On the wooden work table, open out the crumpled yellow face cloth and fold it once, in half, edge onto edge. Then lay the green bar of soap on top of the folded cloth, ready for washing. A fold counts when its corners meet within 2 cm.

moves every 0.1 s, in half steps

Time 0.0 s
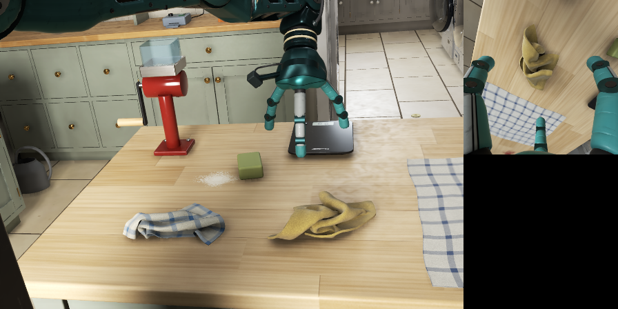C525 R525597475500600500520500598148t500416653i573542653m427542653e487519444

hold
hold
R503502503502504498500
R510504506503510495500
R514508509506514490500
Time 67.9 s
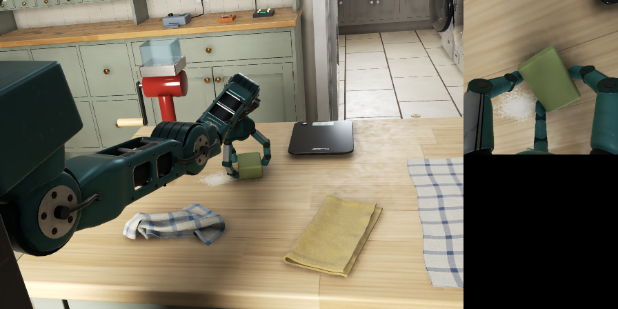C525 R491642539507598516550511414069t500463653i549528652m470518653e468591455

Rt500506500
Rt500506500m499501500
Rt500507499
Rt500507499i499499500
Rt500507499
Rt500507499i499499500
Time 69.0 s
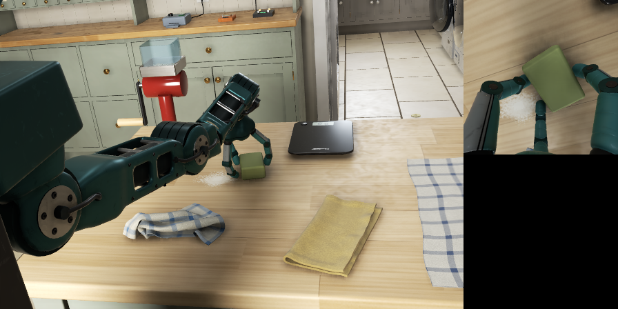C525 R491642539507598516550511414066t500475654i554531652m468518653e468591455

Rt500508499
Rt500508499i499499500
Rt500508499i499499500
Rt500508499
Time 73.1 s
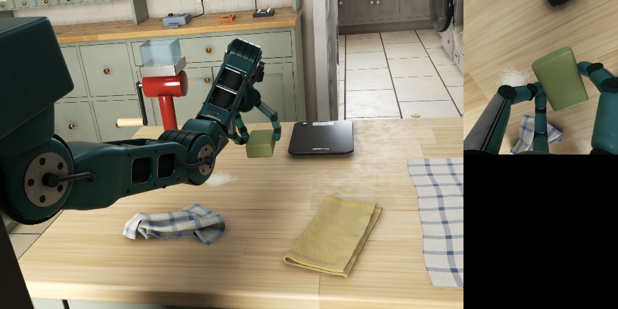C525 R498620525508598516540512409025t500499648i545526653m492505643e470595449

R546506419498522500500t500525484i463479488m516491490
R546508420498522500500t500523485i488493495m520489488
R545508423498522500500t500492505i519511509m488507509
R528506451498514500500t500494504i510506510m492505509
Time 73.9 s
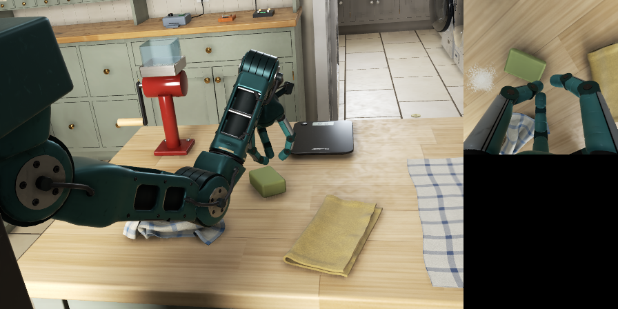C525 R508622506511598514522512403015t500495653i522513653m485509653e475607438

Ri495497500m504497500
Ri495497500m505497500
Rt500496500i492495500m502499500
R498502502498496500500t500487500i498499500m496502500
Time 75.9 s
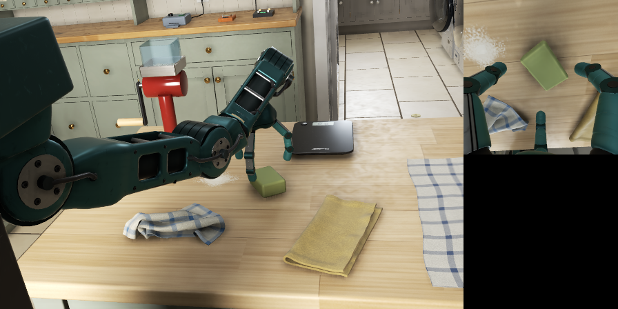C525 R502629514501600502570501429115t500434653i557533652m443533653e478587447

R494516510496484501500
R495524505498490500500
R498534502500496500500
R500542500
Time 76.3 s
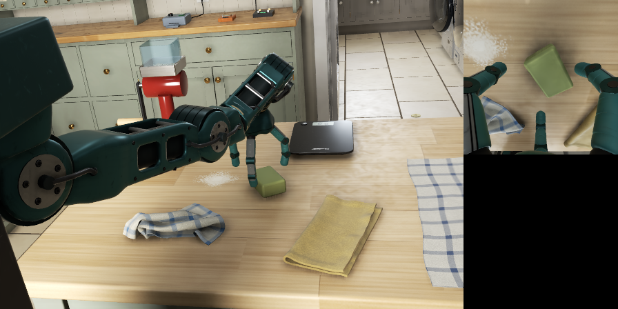C525 R501635515500600500576500435115t500434653i557533652m443533653e478583449

R502544500500500500500
R500536500
R500526500
R500516500
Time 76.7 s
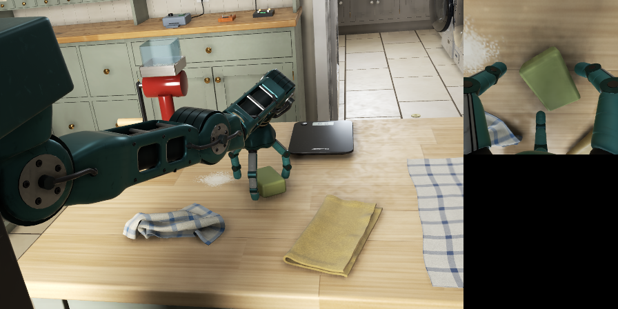C525 R501643515500600500576500435115t500434653i557533652m443533653e478583449

hold
hold
Rt500502499i499499500
Rt500508499i494496500m505497499
Rt500513499i489494500m509495499
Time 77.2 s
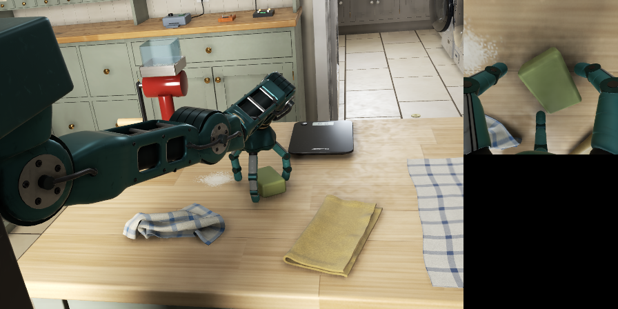C525 R501643515500600500576500435111t500437652i555532652m444532653e478583449

Rt500511500i489494500m510495499
Ri489494500m511494500
Rt500503500i500500501m511494500
Rt500503500i502501500m511494500
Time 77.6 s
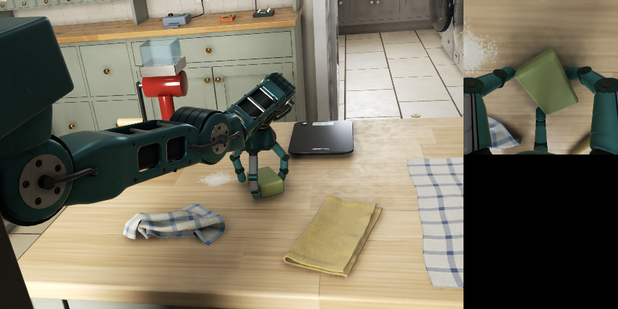C525 R501643515500600500576500435086t500447652i545526653m457525652e478583449

Rt500505500i504502500m510494500
Rt500510500m502499500
Rt500512500m498501500
Rt500512500m496502500
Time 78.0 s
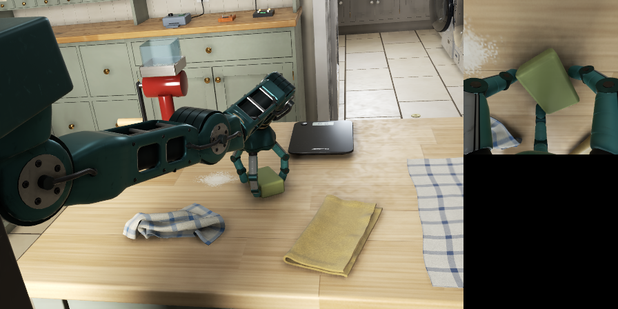C525 R501643515500600500576500435078t500457652i548528653m462522652e478583449

Rt500506499i487493499m513492498
Rt500517495i470483494m530483490
Rt500526489i457475485m541476480
Rt500526489i457475484m536479480
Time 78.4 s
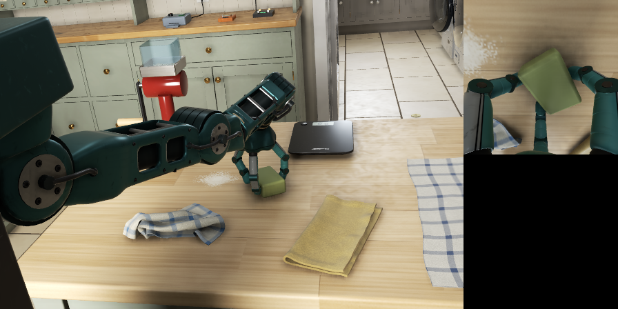C525 R501643515500600500576500435062t500468650i547527652m472516650e478583449

Rt500520491i455474483
Rt500515494i454473484m527484484
Rt500512495i454473484m525485485
hold
Ri455474485m524486486
R500492500t500511495
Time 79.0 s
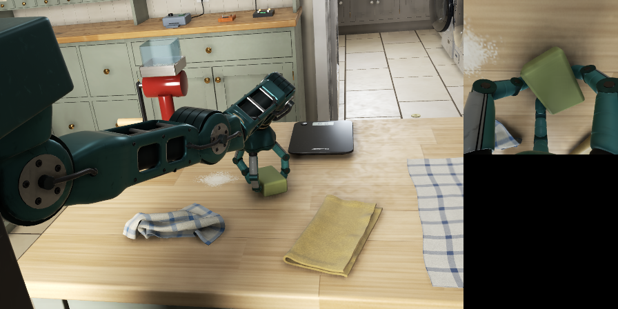C525 R501643515500600500576500435056t500474648i550529652m478513649e478583449

R500482500i456474486
R500472500
R500464500
R500464500
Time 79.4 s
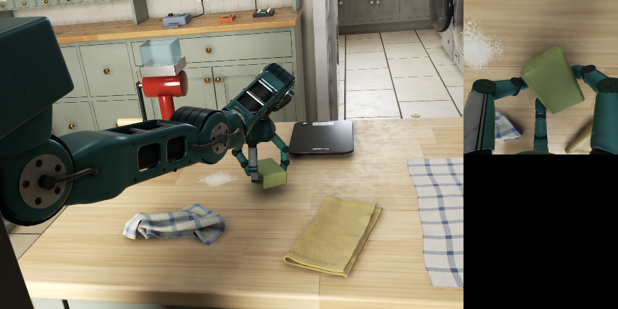C525 R501637515500600500576500435056t500474648i550529652m478513649e478583449

R500470500m523487487
R500482500
hold
hold
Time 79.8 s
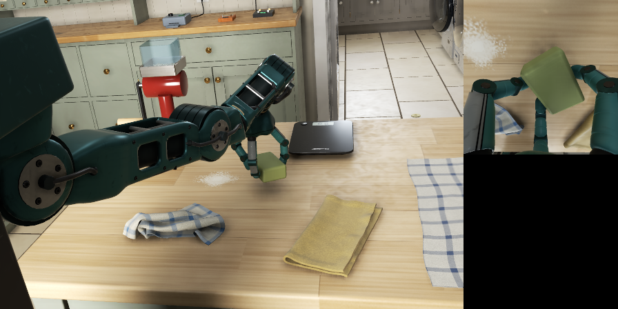C525 R501634515500600500576500435056t500474648i550529652m478513649e478582449

R509498484500508500500
R520496467500518500500
R530494451500526500500
R536492439500530500500
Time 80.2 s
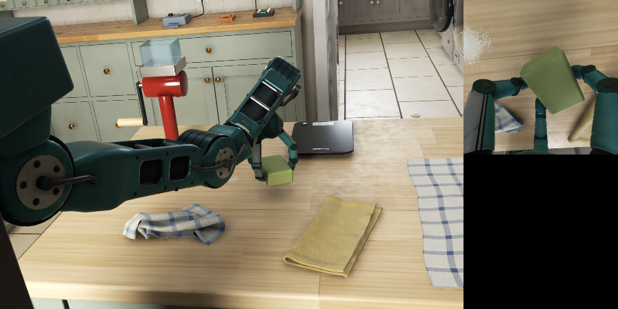C525 R506633507500600500565500424056t500474648i550529652m478513649e479592444

R539492432500534500500
R539492434500534500500
R539494436500534500500
R539494436498534500500
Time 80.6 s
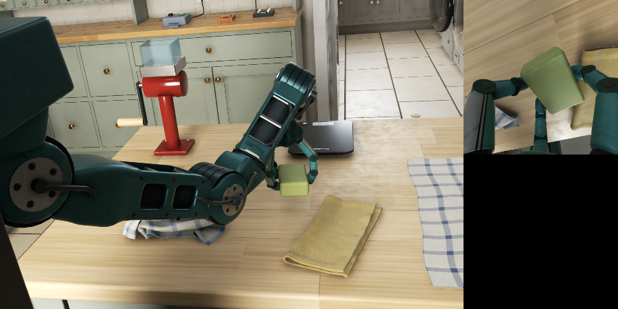C525 R514632493500600501544501410056t500474648i550529652m478513649e482604435

R539498434498534498500
R539500434500534498500
R539504434500534500500
R539504434498532500500
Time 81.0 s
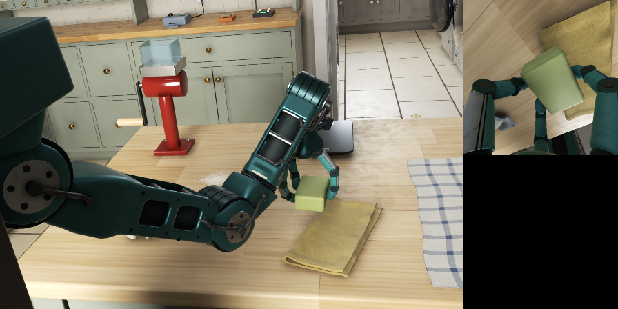C525 R523633478500600500519500402056t500474648i550529652m478513649e484611426

R537506437498530500500
R536510441500526500500
R530518451500518498500
R521526463
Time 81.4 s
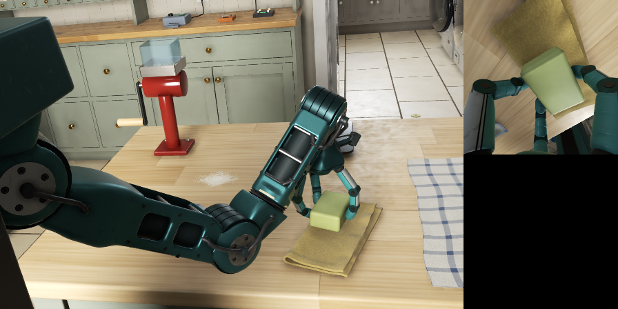C525 R530636466500600500502500400056t500474648i550529652m478513649e486615418

R512528479500502500500
R506524490500502500500
R502516498
R500510500
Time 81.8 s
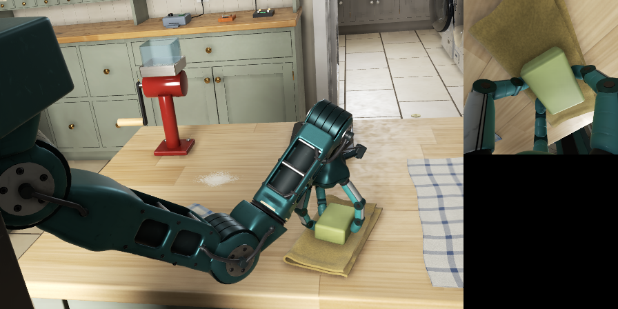C525 R531641464500600500501500400056t500474648i550529652m478513649e485618415

R500504500
hold
hold
R500502500t500506498i460477489m519489490
Rt500487505i479488499m497501502
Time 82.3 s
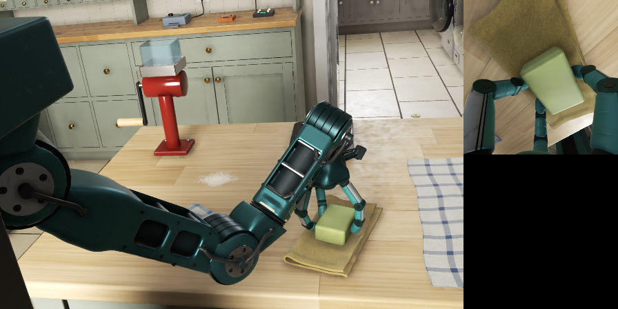C525 R532641464500600500502500400056t500474648i550529652m478513649e485618415

Rt500464506i503502501m471517505
Rt500457503i512507500m461522503
Rt500461498i516509499m460523499
Rt500483498i512507499m480512498
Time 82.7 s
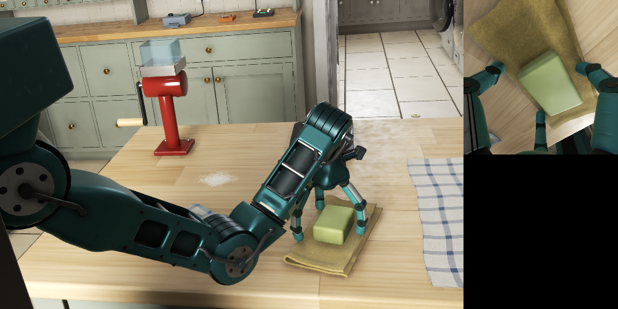C525 R532641464500600500502500400125t500428652i561535653m439535653e485618415

Rt500497499i504502499m494503498
Rt500503501m502499500
Ri499499500
hold
R500490500
R500476500
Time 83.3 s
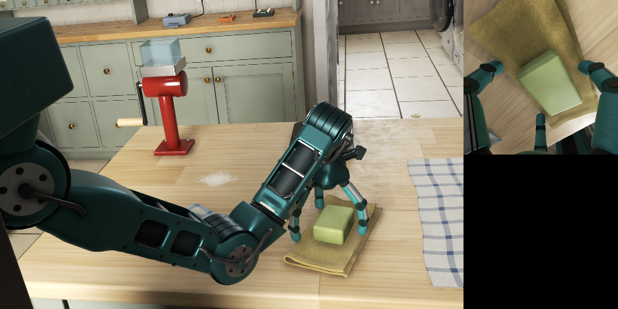C525 R532641464500600500502500400126t500429653i562536652m438536652e485618415

R500462502
R503448503
R512436508500504500500
R525430511498508500500
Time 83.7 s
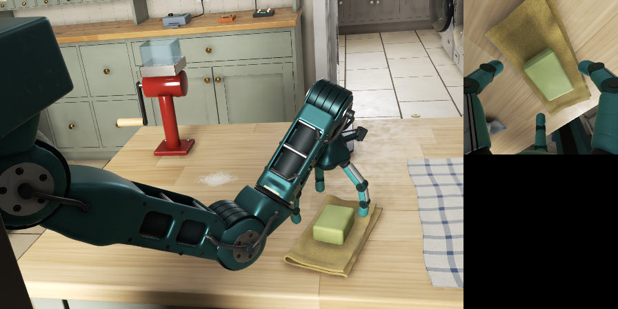C525 R533630465500600500500500400126t500429653i562536652m439536652e489612418

R536428517498512500500
R541428520500514500500
R539436520500512500500
R532446516500510500500
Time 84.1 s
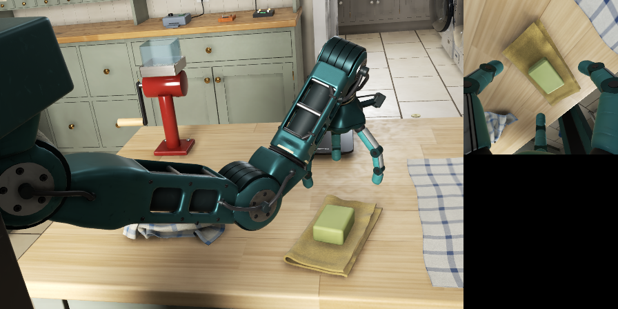C525 R541615469500600499491499400126t500429653i562536652m439536652e496598423

R521464510502508500500
R507484505
hold
hold
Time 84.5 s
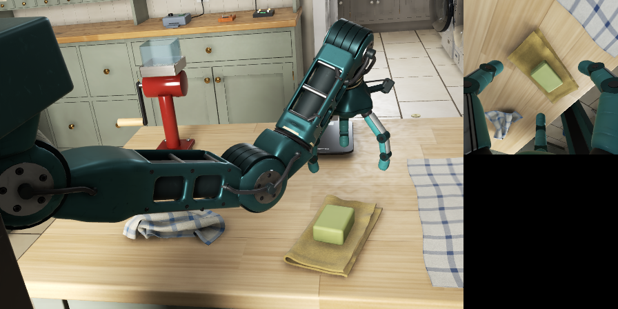C525 R544610470500600500488500401126t500429653i562536652m439536652e498593424

R500502500
hold
hold
hold
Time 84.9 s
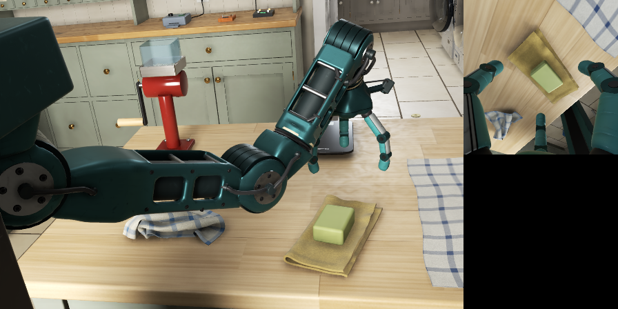C525 R544610470500600500488500401126t500429653i562536652m439536652e498593424

hold
hold
hold
hold
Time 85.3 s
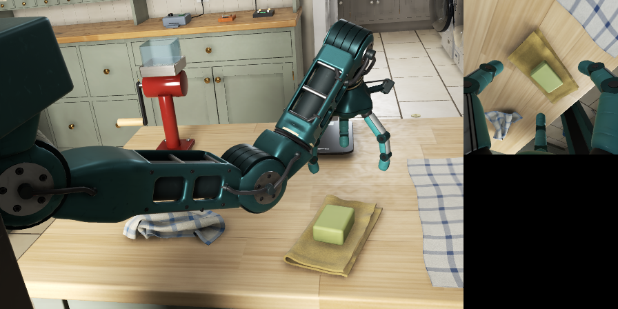C525 R544610470500600500488500401126t500429653i562536652m439535652e498593424

done
